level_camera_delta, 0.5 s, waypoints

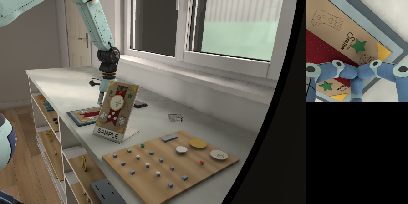R -189 359 969, 0 100 0, 73 0 69, 2, tips 0 -9 132, 8 5 133, -8 4 133. Base. Camera 373, 1 31 95, 100 -4 0

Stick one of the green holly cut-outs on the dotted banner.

R499504499500500500498t500509496i489494494m511494493 B500500500
